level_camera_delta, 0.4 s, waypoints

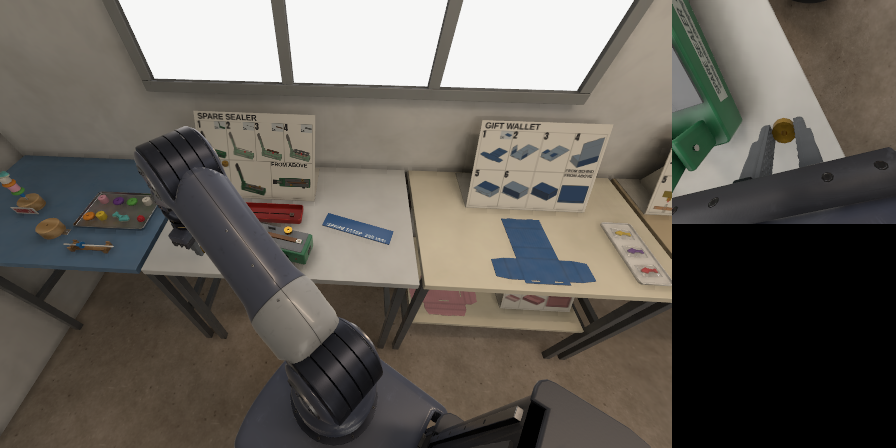R -401 733 518, 0 100 0, -27 0 -96, 24. Base. Camera 1551, 0 77 64, 100 0 0

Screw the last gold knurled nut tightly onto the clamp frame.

R559464503500399500489 B500500500
